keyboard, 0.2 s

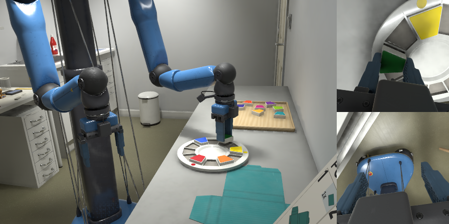R -211 386 767, 0 100 0, -83 0 -55, 94. L 174 429 964, 0 100 -1, -65 -1 -76, 40. Camera 474, -2 32 95, 100 6 0

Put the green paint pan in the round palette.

L> f3 s1 x6
